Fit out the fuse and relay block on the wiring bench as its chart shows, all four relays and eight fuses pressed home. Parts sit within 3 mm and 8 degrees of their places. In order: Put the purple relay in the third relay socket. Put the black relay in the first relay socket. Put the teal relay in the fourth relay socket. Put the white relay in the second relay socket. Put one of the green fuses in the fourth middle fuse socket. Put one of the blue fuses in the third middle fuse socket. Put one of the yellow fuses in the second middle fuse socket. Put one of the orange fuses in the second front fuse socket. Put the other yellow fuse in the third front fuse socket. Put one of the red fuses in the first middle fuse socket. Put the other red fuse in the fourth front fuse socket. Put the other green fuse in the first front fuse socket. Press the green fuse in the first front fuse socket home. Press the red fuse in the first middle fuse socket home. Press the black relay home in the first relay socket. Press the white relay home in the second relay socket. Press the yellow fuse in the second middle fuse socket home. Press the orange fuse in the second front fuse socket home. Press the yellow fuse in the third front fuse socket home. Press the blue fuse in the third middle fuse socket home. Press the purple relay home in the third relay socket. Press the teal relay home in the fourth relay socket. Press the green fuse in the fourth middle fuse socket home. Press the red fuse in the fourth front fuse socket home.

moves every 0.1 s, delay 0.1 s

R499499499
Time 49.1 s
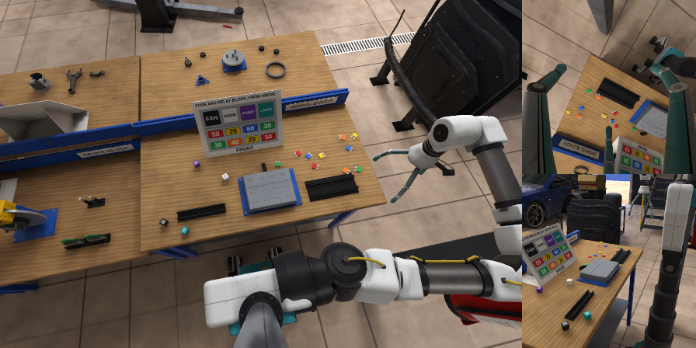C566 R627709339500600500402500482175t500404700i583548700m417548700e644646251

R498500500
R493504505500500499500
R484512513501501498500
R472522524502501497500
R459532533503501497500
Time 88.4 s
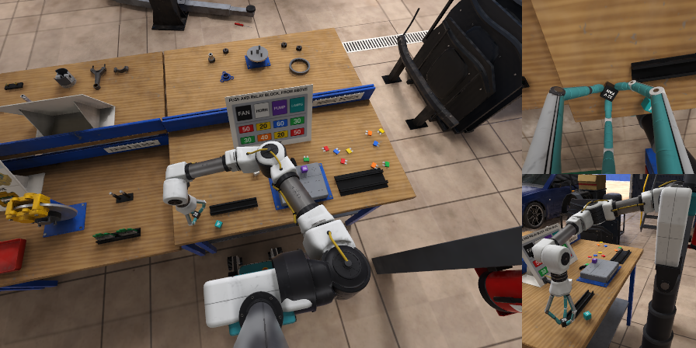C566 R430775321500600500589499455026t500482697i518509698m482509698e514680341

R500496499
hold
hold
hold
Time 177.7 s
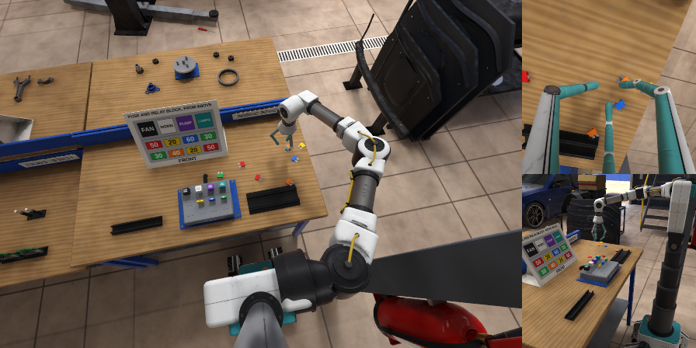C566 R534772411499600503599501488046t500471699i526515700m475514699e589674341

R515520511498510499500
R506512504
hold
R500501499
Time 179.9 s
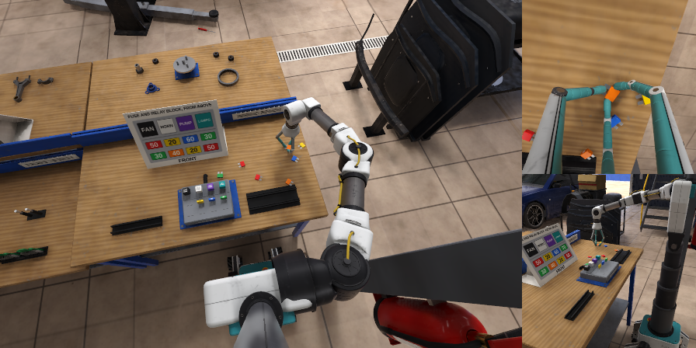C566 R539787415500600500598500478021t500488696i518506698m481506698e581683342

R499498498
R499495498
R499490499
R499486499
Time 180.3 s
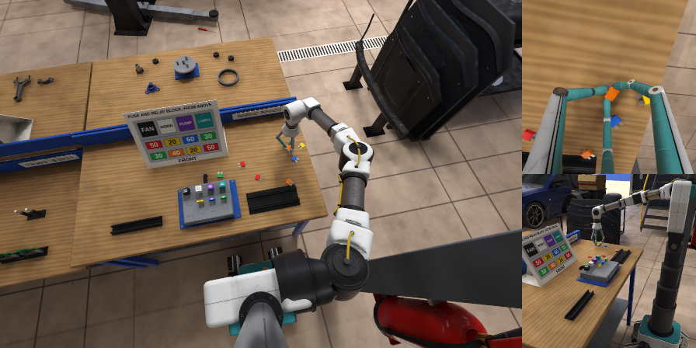C566 R539786415500600500598500478020t500489696i518505698m481506698e581683342

R499487499
hold
hold
hold
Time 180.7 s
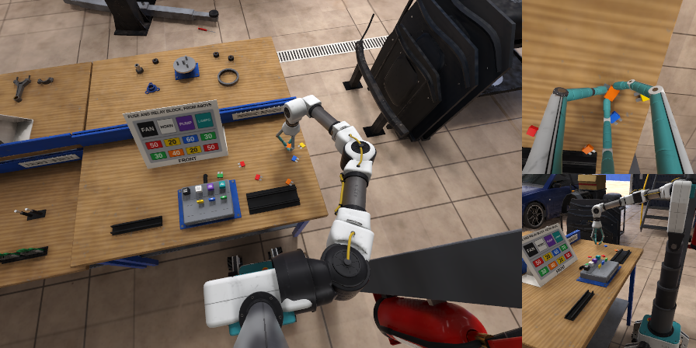C566 R539783415500600500598500478020t500489696i518505698m481506698e582681342

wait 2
R493499497500502500500
R487499496500506500500
R480499494500514500500
R478499493500521499500
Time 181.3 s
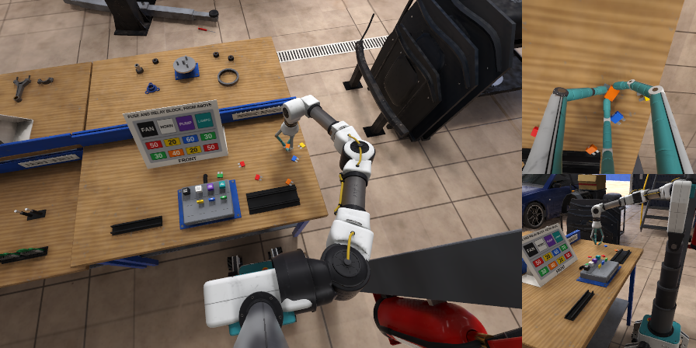C566 R536783415500600500597500474020t500489696i518505698m481506698e581681342

R477500493500524499500
R479501494500524500500
R481503494500518500500
R485505495
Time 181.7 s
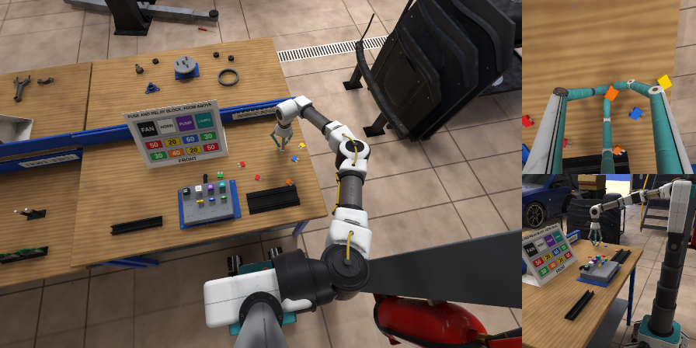C566 R529784413501600500587499450020t500489696i518505698m481506698e578682343

R491505496
R495504497t500499500
Rt500495501i491500498m509500498
R499498498t500488502i500505500m500505500
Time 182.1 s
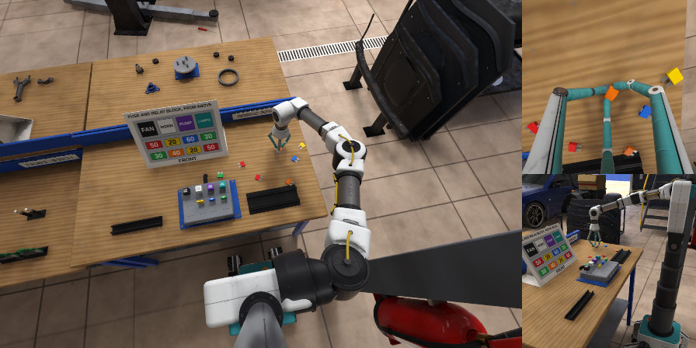C566 R526786412501600499584499445020t500489696i518505698m481506698e576683344

Rt500484503i507509501m494509501
R499495499t500488502i507508501m494508501
R499491498i506505501m494505501
R500486498501501501500i502502501m498501501
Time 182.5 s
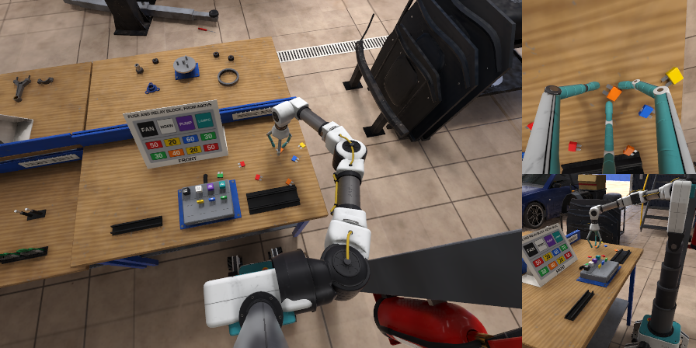C566 R526785412501600499584499445044t500472699i525514699m475515699e576683344

R502482497505501506500
R505481496509500513500
R509483493514500522500i500499500
R512487490519500530500
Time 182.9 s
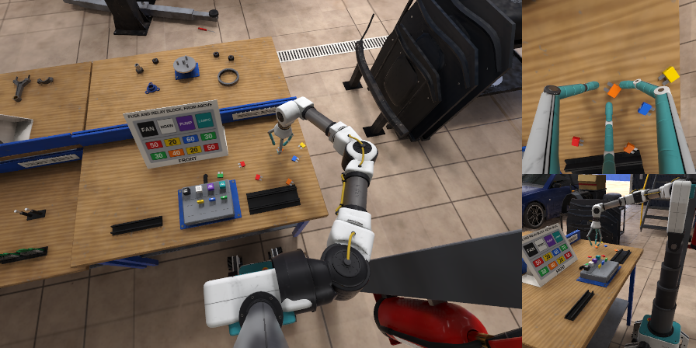C566 R527780412493600506583509445046t500471699i526515700m474515700e584681342

R515491487522500535500
R516494487524500538500
R516496488524500536500
R516499491522501531500
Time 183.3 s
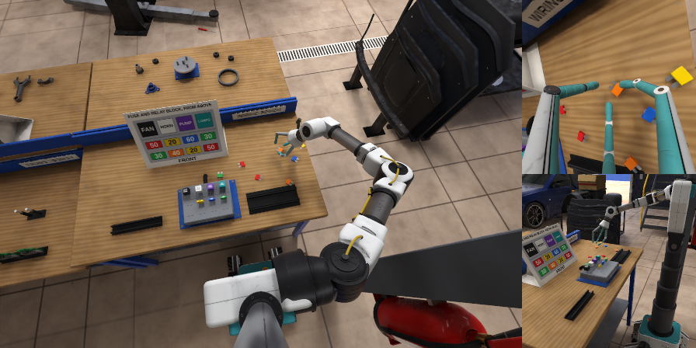C566 R527777410456586527571552453046t500471699i526514700m474515700e609686325

R514503493516501522500
R512506494511502514500
R507506496
hold
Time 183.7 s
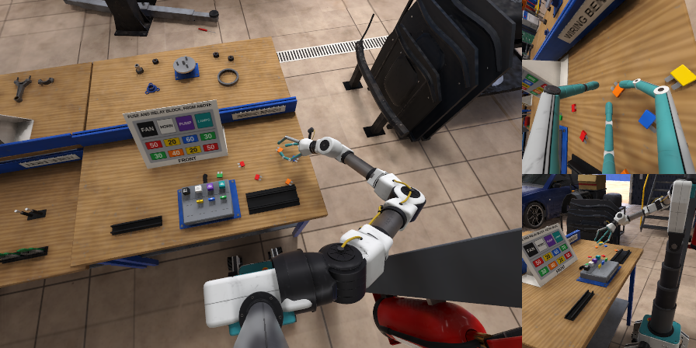C566 R530777409438567541556574463046t500471699i526514700m474515700e619696308

hold
hold
hold
hold
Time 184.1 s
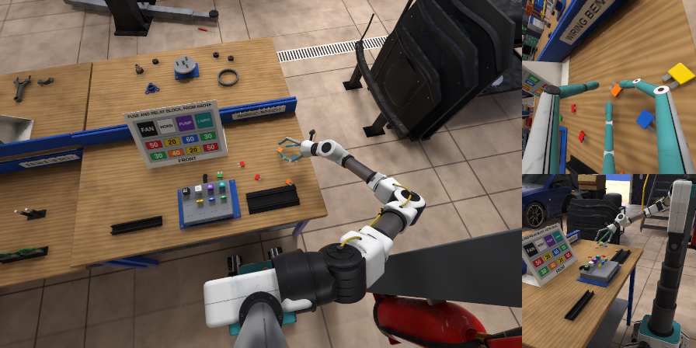C566 R531778409437565542554576464046t500471699i526514700m474515700e620698306

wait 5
R494502502500501500500
R490506505500503500500
R488512506500504500500
R490515505
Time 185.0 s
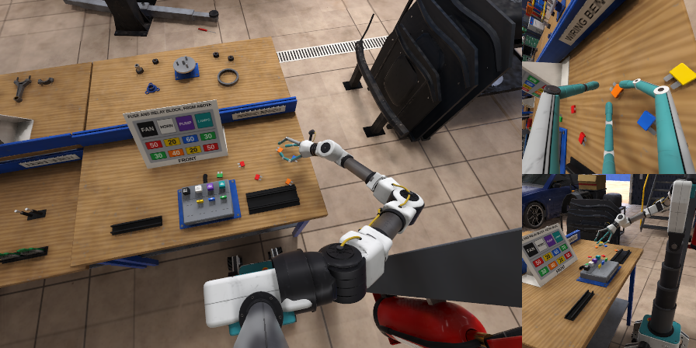C566 R530779410437565543553576463046t500471699i526514700m474515700e619699307

R493514502
R496511500t500502501i497499500m503498500
R498507500t500508501i492496500m508495500
R498505499t500503500i498499500m502499500
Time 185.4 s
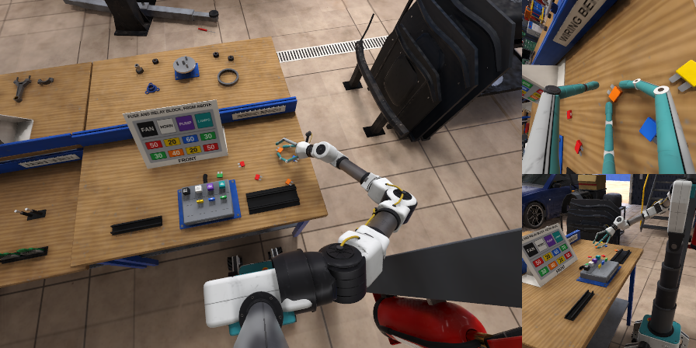C566 R528784412438565545552576462045t500471700i525514700m475514700e616703308

R499503499t500506498i492496498m508496498
R499502498t500510497i486493496m513493496
R499502498t500514497i482491495m517491495
Rt500509497
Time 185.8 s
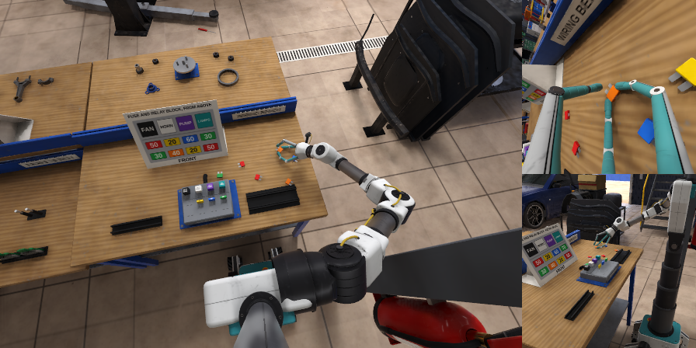C566 R528785412438565545552576462027t500481698i519508699m481508699e615704308

R499499499
hold
R499495499
R499491499
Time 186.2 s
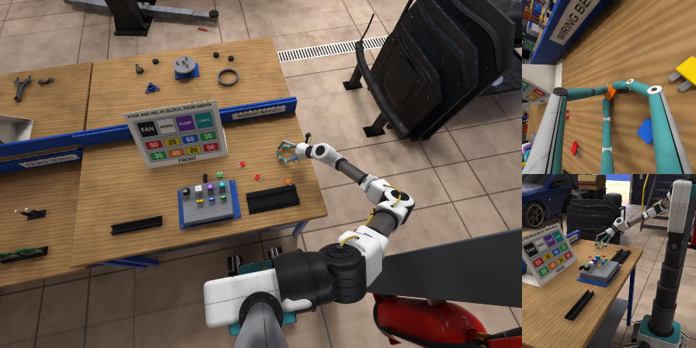C566 R527786412438565545553576462019t500490695i518504698m481504699e615704308

R500484499
R500478499
R500472499e510482502
R499471498
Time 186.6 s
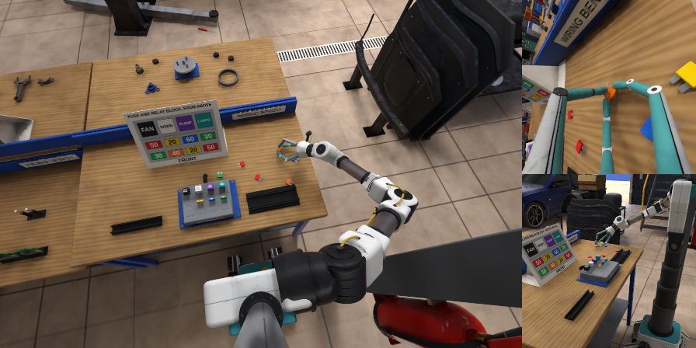C566 R528781412438565545552576462019t500490695i518504698m481504699e616702308

R499477498
hold
hold
hold
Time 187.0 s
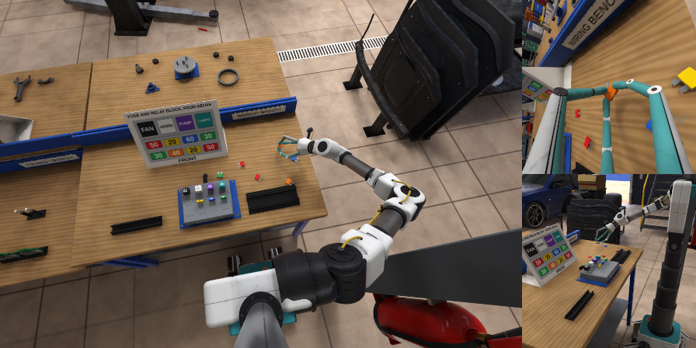C566 R528775411439565545553576462019t500490695i518504698m481504699e619696309

hold
R495488496501498498500
R491478492502496494500
R480470483504490487500
R470468473505484480500
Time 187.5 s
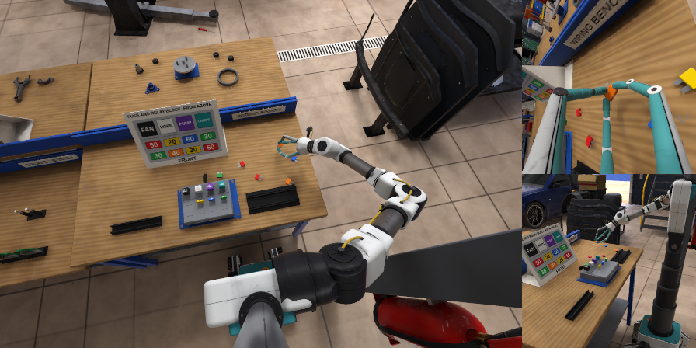C566 R527772410439566544555575463019t500490695i518504698m481504699e620693309

R460470464506478474500
R454473458507475471500
R451477454507473470500
R449481452508471470500
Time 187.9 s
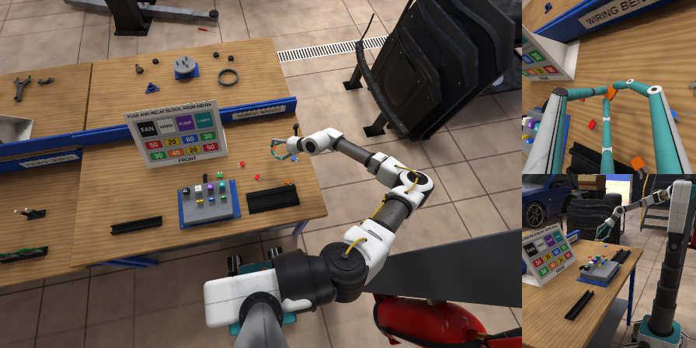C566 R516764400448577537577561482019t500490695i518504698m481504699e618682317

R448484452508469471500e462483539
R446487452508468472500e455484541
R445489451508468474500e449485541
R445491449509467476500
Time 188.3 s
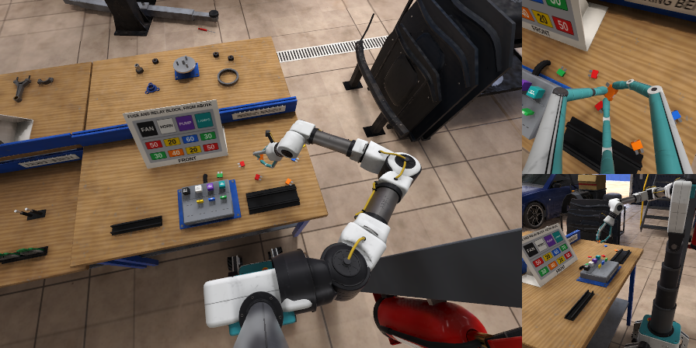C566 R501759384464588530593533517019t500490695i518504698m481504698e607676329

R446492447510467478500
R446493447511467479500
R446494446512467480500
R445496446513467481500
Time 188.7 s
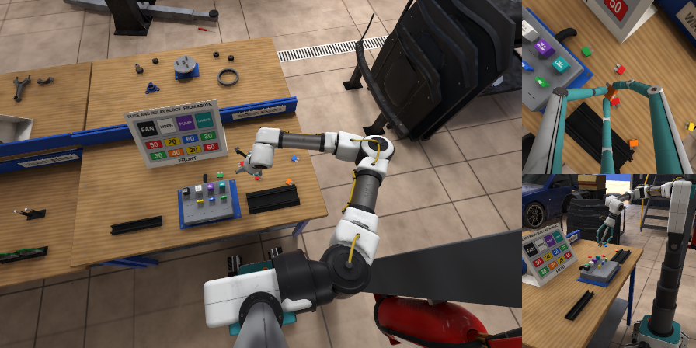C566 R486757369475592529587508549019t500490695i518504698m481504698e588672342

R446498446515467481500
R447500446517467482500
R448502445519467482500
R449504445520468482500
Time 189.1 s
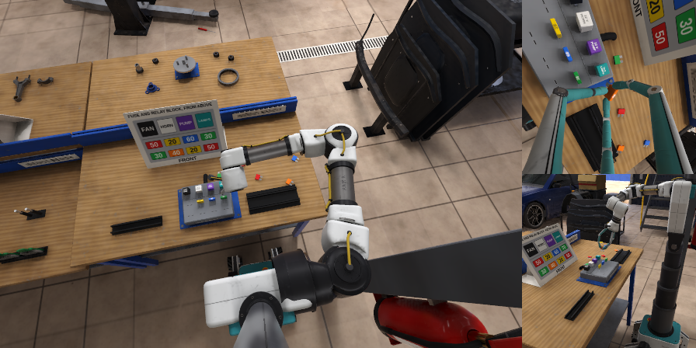C566 R468756351484591537557478579019t500490695i518504698m481504699e561669350

R449507444521469482500
R450510446522470482500
R452513449522472482500
R457515454520475482500
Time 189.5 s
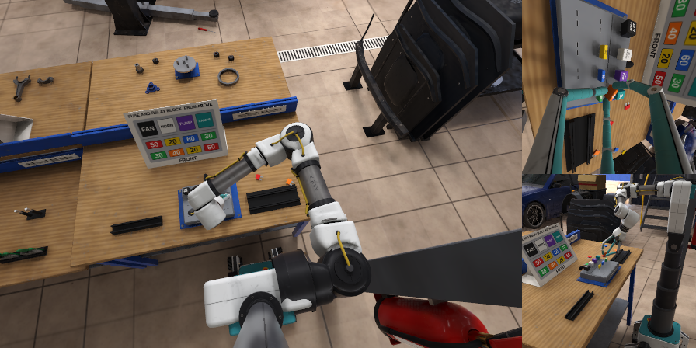C566 R452758334486584553519450585019t500490695i518504698m481504698e527667348

R465518463516481486500
R474519473511487490500
R485518484506493495500
R493515492
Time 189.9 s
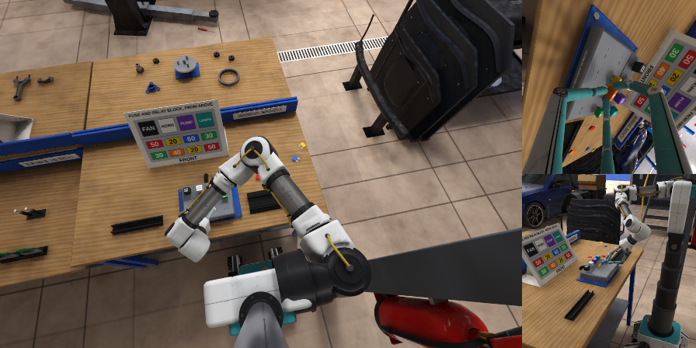C566 R440763323486574565490433574019t500490695i518504698m481504698e502669337

R498511497
R499506499500500500500
R500503500
hold
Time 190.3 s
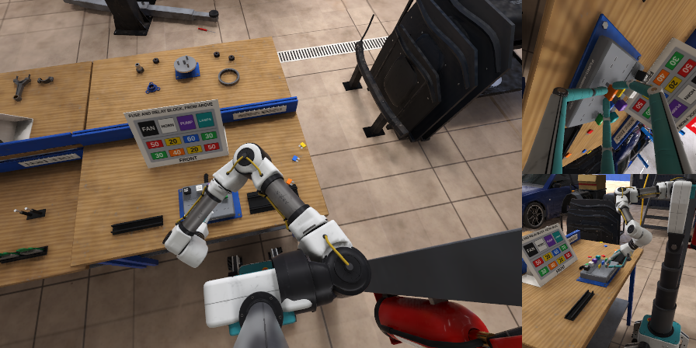C566 R438767321485573566486432572019t500490695i518504698m481504698e498671334

hold
hold
hold
hold
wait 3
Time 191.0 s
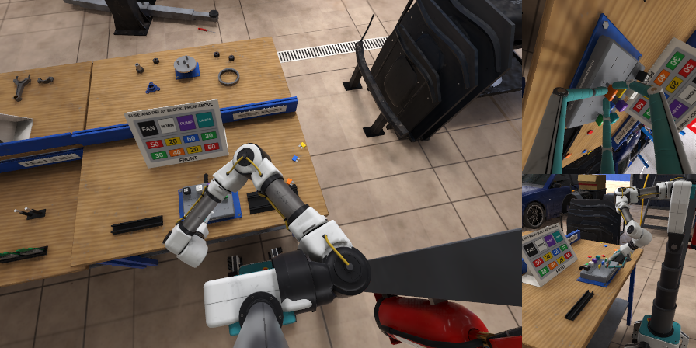C566 R438768321486573566486432572019t500490695i518504698m481504698e498672334

R501500499
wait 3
R499498499t500499501i485498496
R499496499t500494502i492501497m509501497
R499495499t500484503i503508500m498507500
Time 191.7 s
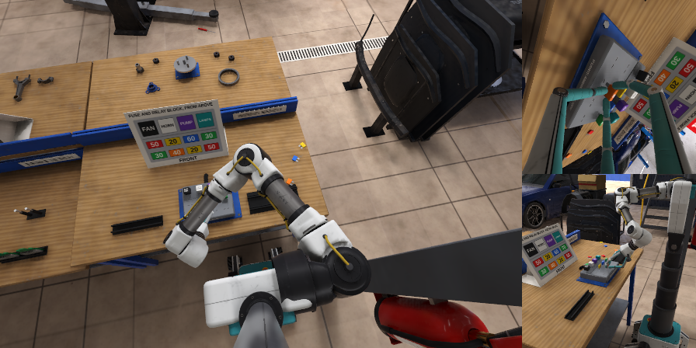C566 R438768321486573566486432572019t500490695i518504698m481504698e498672334

R500494498t500478503i511512501m490512501
R500493499i511511501m489511501
R500491499t500492501
Ri503502500m497502500
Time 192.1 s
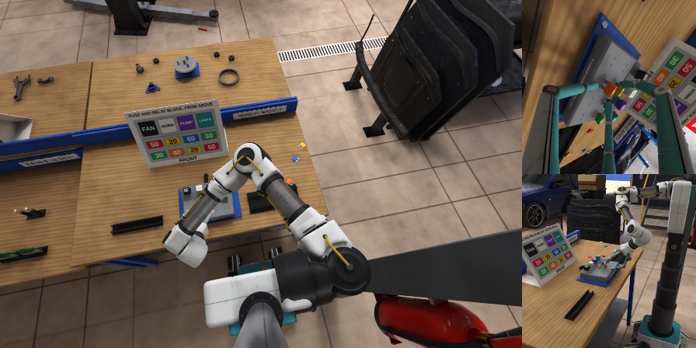C566 R438766321486573566486432572050t500468699i527515699m473515699e498671334

hold
hold
hold
R499495501495501500500t500503500i498499500m502499500
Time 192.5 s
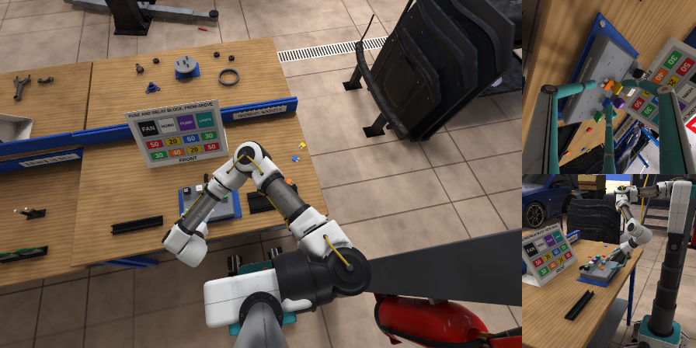C566 R438765321486573566486432572056t500466700i530517699m470518699e498670335

R499491504490503500500t500505500i496498500m504498500
R498490509481505500500m504497500
R498491512473508499500i497498500
R497493515465511498500t500507498i492495498m508495498
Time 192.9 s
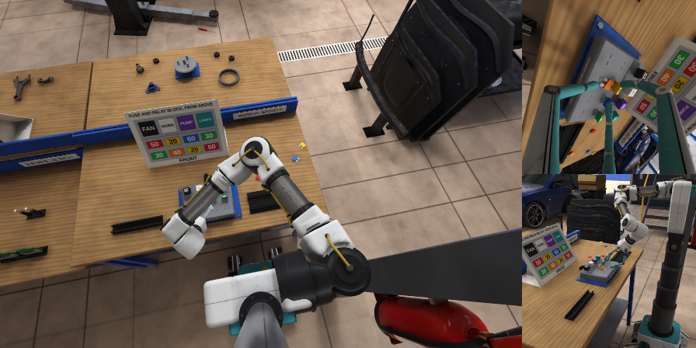C566 R438763323488582557489442581047t500470700i527515699m474515699e503668338

R496495517461512498500t500501500i499500500m501500500
R496497516462512497500t500498501m498501501
R496500515466511497500t500496501
R496503511475508497500
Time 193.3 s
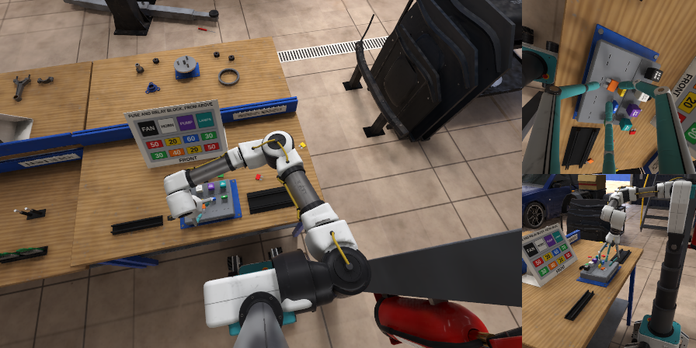C566 R437764325497598519500481598044t500471700i525515699m475514699e518672344

R497506508484505498500
R497505503492503499500
hold
hold
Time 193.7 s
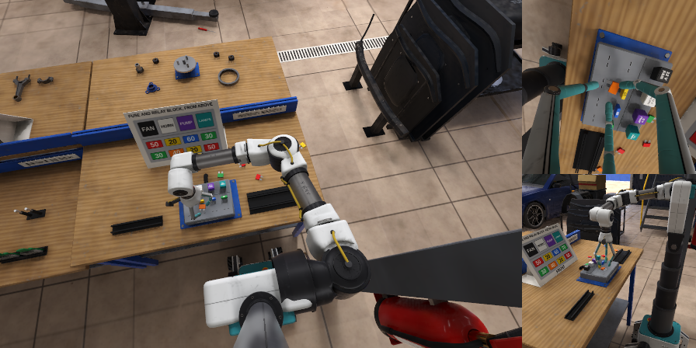C566 R437765326500600500506500600046t500470700i525515699m475514700e522678345

hold
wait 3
R500504500500495500500
R500509501500491500500
R499515501500491500500
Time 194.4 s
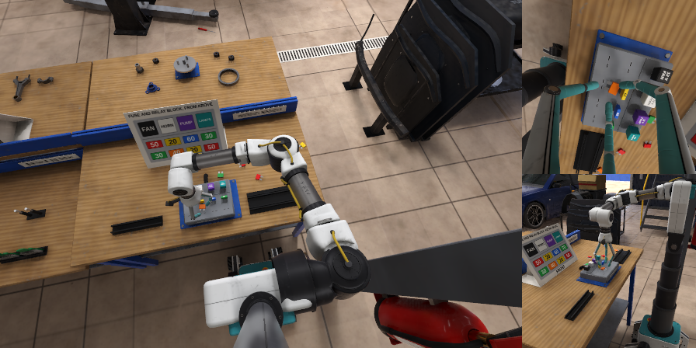C566 R437766326500600500505500600046t500470700i525515699m475514700e522678345

R499518500501493500500
R499518499
R499515498t500503500i499499500m503499500
R499511498500500500500t500508500i494496500m508496500
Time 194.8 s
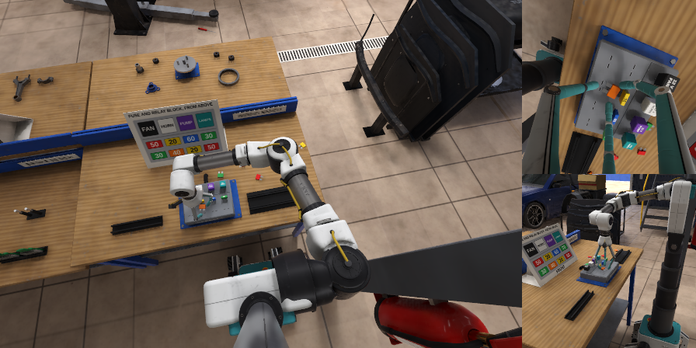C566 R437771327500600501496499600046t500470700i525515699m475514700e522680344

R500507499t500511500i491494500m510494500
Rt500503500i497498500m503498499
Rt500505498i493496498m508495497
Rt500508497i488494496m513492496
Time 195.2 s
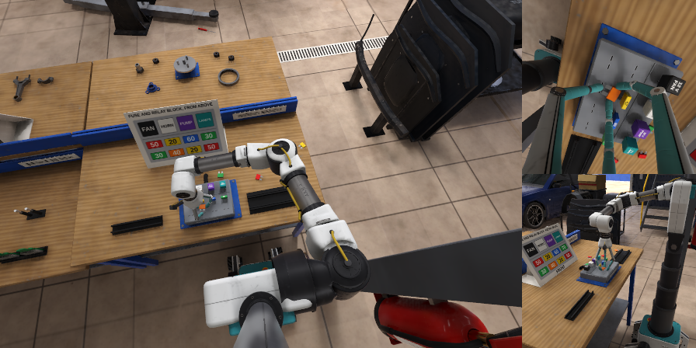C566 R436774327500600501496499600030t500480699i520511699m481511699e522682344

R500503499t500509497i486493495m515492495
hold
hold
R500500498
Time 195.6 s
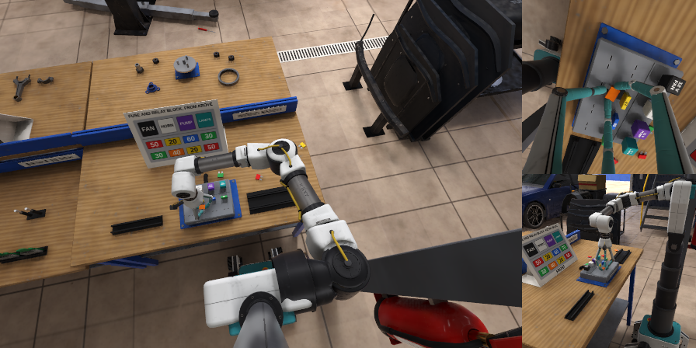C566 R436774327499600501496499600022t500488696i519507698m482507698e522682344

R500497498
R500492498
R499487498
R499488498
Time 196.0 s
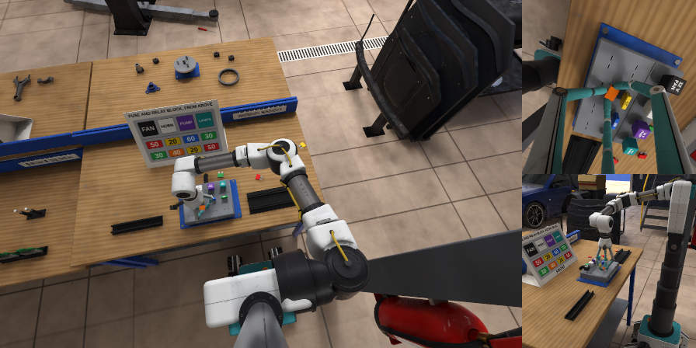C566 R437774327500600501496499600021t500489696i519506698m482506698e522682344

hold
hold
hold
hold
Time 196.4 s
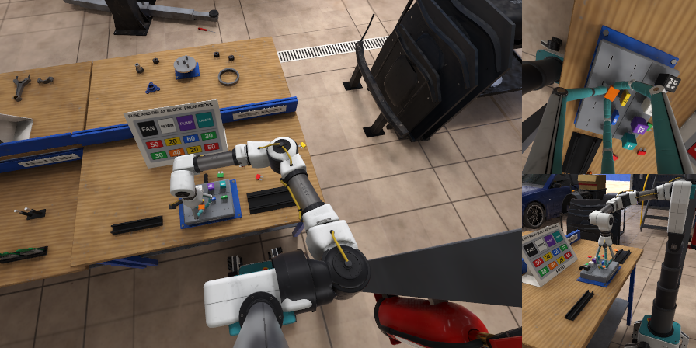C566 R437771326500600500496500600020t500489696i519506698m482506698e522680344

R501490501500503500500
R503481504500507500500
R508473509500515500500
R513472513500523500500
R520473520500531500500
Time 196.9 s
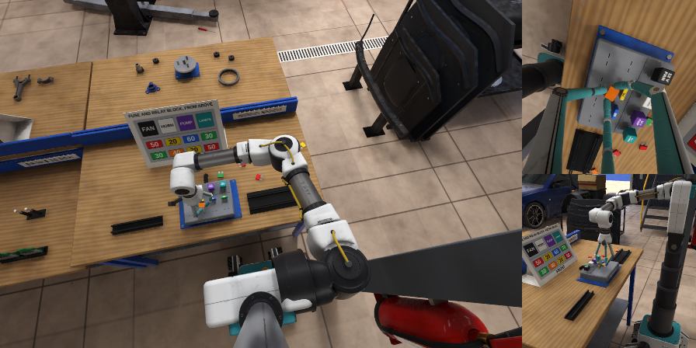C566 R438766328500600500503500600020t500489696i519506698m482506698e524678345

R525477527500535499500
R529481532500538499500e534495508
R531486535500539499500
R533491535500539500500
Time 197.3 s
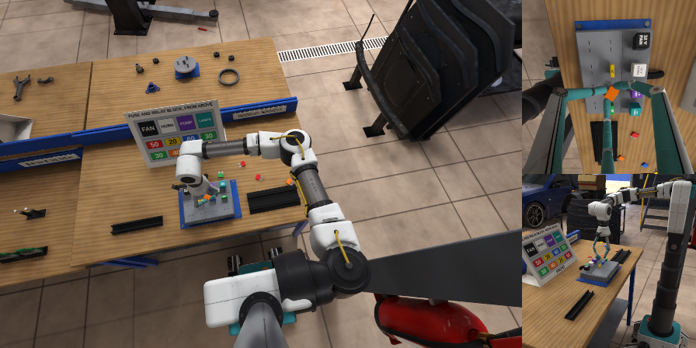C566 R445758336500600501540500592020t500489696i519506698m482506698e533674348

R534495536500539500500
R534499536500539500500
R535502536500539499500
R534507535500539499500
